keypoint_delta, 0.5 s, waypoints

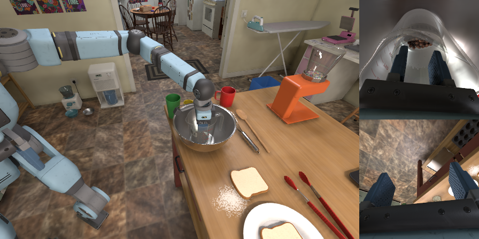R -271 234 118, 0 100 0, 49 0 87, 94. L 89 489 513, 4 100 1, -1 -1 100, 38. Camera 592, -1 66 75, 100 1 0

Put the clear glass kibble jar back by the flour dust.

R500500500 L500497500499500518500500482
